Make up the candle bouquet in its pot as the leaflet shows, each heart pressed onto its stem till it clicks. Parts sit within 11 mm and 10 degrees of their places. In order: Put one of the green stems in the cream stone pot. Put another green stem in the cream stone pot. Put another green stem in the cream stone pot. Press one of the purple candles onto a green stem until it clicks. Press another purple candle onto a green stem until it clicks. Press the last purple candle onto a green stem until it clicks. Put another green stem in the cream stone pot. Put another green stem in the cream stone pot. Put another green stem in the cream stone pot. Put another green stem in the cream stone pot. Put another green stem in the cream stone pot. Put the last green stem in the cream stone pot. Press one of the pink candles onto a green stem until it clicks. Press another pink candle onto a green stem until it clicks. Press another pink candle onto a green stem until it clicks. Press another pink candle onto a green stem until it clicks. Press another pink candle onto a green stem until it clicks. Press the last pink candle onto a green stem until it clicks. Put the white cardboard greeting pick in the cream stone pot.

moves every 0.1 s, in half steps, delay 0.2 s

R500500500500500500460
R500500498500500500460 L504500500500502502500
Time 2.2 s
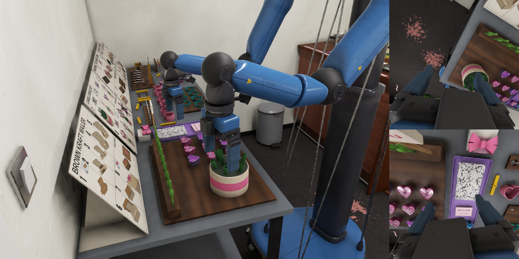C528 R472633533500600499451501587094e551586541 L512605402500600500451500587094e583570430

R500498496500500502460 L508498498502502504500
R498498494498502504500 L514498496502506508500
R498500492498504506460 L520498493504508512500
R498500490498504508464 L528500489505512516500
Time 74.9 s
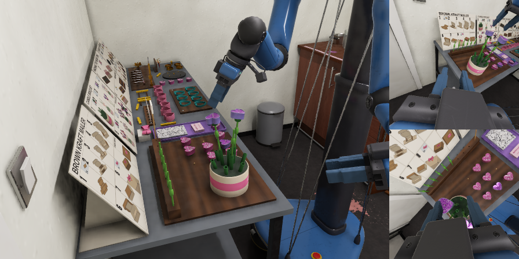C528 R511588460452588502538518590057e572577522 L568600379412534533535500594030e632588439

R508532568490520502500
R514540564494518500500
R516548559496518498500
R518552555498518494500
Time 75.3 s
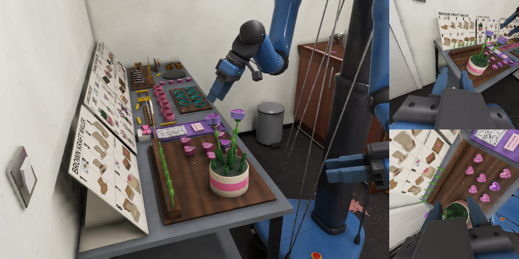C528 R513594475450586501551529581057e578585536 L568600379412534533535500594030e632588439

R518554553498518494500
R520558551500518492500
R520560549502520490500
R520564545502522490500
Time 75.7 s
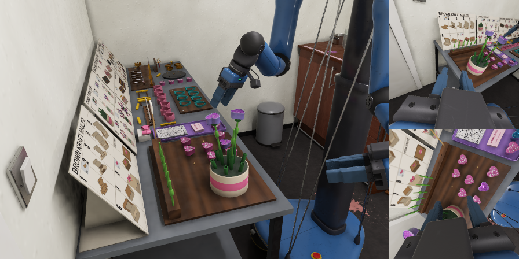C528 R517606488453588505562529573057e583589546 L568600379412534533535500594030e632588439

R521566541504522488500
R521566535506524488500
R519564531506526488500
R517560523506526486500
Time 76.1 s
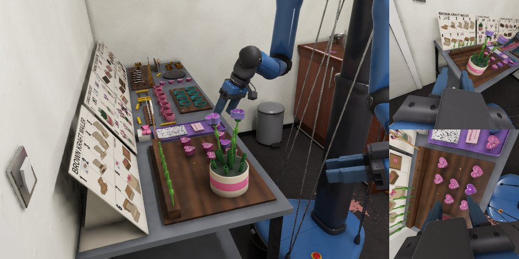C528 R522621497463592514576521562057e586591552 L568600379412534533535500594030e632588439

R512554514506526486500
R508544504506528488500
R506534498506528488500
R502528492506526488500
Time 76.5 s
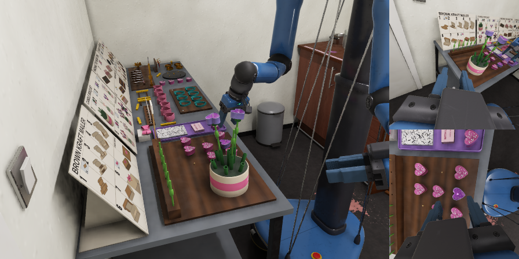C528 R525634502476594525589510545057e584590550 L568600379412534533535500594030e632588439

R500526490504524490500
R498530496504518494500
R498534504502510496500
R498528506500504498500
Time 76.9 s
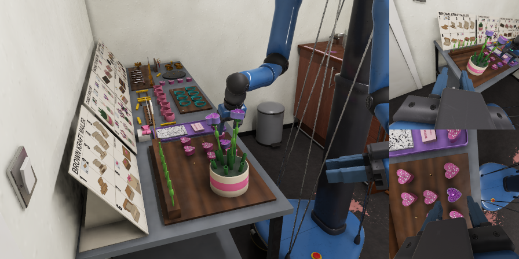C528 R525641500490594532596501527057e579588545 L568600379412534533535500594030e632588439

R500520506
R500508504
R500502502
hold
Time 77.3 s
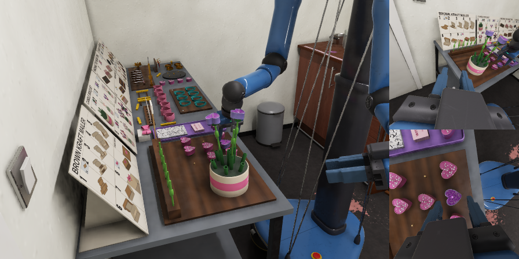C528 R525646501492594533597500524057e579588545 L568600379412534533535500594030e632588439

hold
R500506502
R498512506
R496520508
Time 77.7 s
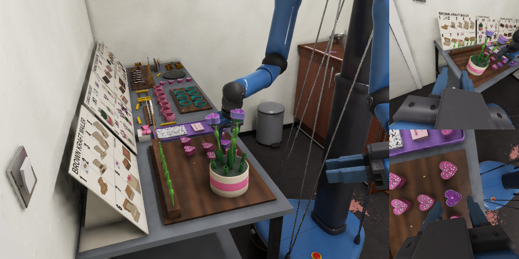C528 R525647501492594533597500524057e579588545 L568600379412534533535500594030e632588439

R496528510
R496530510
R496528510
R498522508
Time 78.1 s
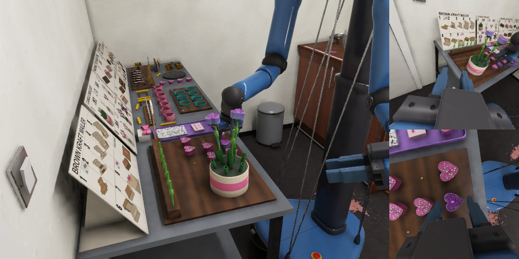C528 R524653504492594533597500524057e579588546 L568600379412534533535500594030e632588439

R498514506
hold
R500500500
R500500500500500500460
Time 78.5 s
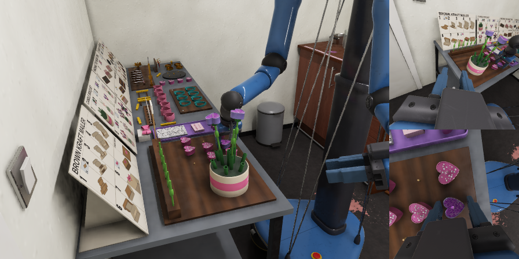C528 R524656505492594533597500524057e579589546 L568600379412534533535500594030e632588439

R500500500500500500460
R500498500500500500460
hold
R500500500500500500460
R500500500500500500490
R500500500500500500490
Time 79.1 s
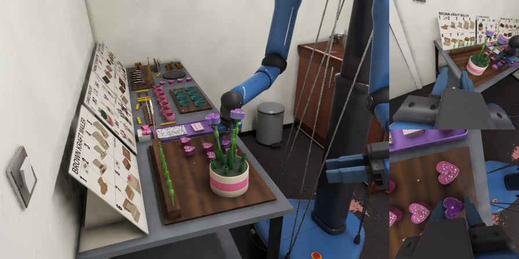C528 R524656505492594533597500524042e578589546 L568600379412534533535500594030e632588439

R500500500500500500490
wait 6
R500502500
hold
hold
R500494500
R500484500
R498468500
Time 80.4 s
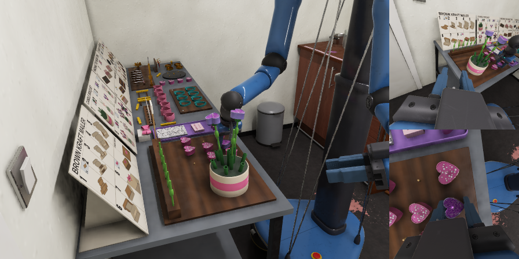C528 R524656505492594533597500524042e578589546 L568600379412534533535500594030e632588439

R498458498498498500500
R498454496496488500500
R496452492496478498500
R494456490494472498500
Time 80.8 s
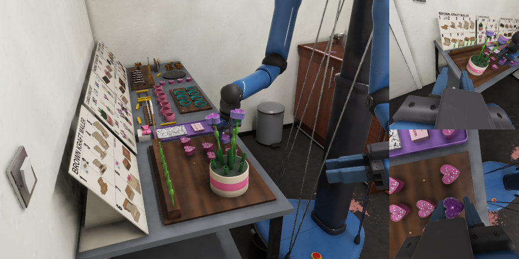C528 R523647504490595531596501528042e580589547 L568600379412534533535500594030e632588439

R492462488492470498500
R492466486494470498500
R492464486494470498500
R492462486494470500500
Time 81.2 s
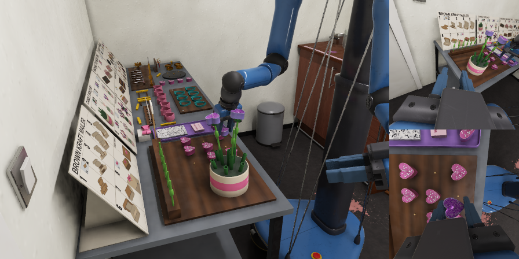C528 R522638502486596523587501549042e581590549 L568600379412534533535500594030e632588439

R494464486494470500500
R493464484494470500500
R491464482494468500500
R491464480496468502500
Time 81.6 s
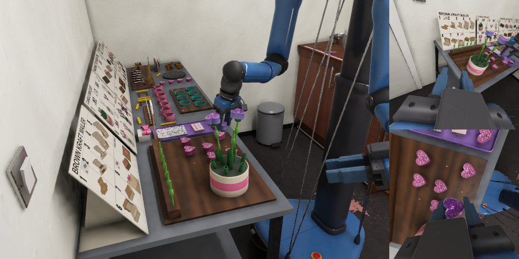C528 R520630498481597515573504568042e581590549 L568600379412534533535500594030e632588439

R491464480496470502500
R493464478496470502500
R493464478496470504500
R493464478496470504500
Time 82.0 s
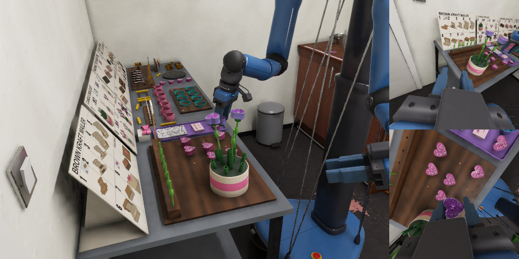C528 R518622494477597506555507583042e580589548 L568600379412534533535500594030e632588439

R493464476496470504500
R493466476496468504500
R493466476498468504500
R491466476498470506500
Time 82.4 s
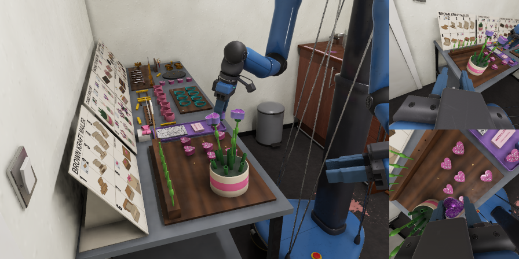C528 R516614489473596498533511594042e579589546 L568600379412534533535500594030e632588439

R493466474498470506500
R493468474498470506500
R493468474500470506500
R495468472500470506500
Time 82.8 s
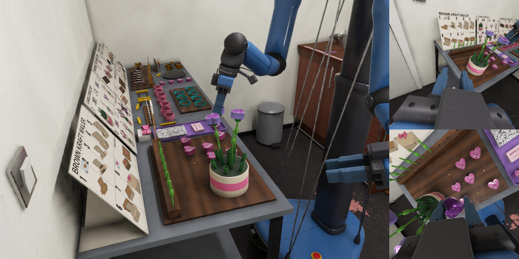C528 R514607483471595490509513599042e577588543 L568600379412534533535500594030e632588439

R495468472500470506500
R495468470500468508500
R495470470500468508500
R497470470502470506500
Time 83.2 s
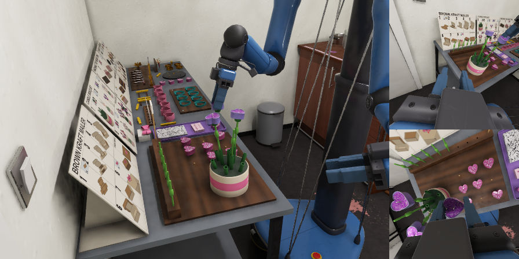C528 R513600477469594483485513598042e574586540 L568600379412534533535500594030e632588439

R499472470502470506500
R499474470502470506500
R499476470502470506500
R499476472502470508500
